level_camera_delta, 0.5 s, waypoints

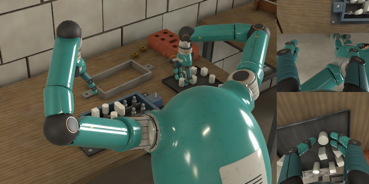R 226 1171 1764, 0 100 0, -45 -1 89, 39, tips 0 -29 145, 12 28 147, -12 28 147. L -190 874 1202, 0 100 0, 84 0 54, 126, tips 0 75 145, 12 -74 147, -12 -74 147. Base. Camera 2059, 1 58 82, 100 -2 0

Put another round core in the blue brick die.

R500503500500500500489t500505500i500494499m500495500 L500500500 B500500500
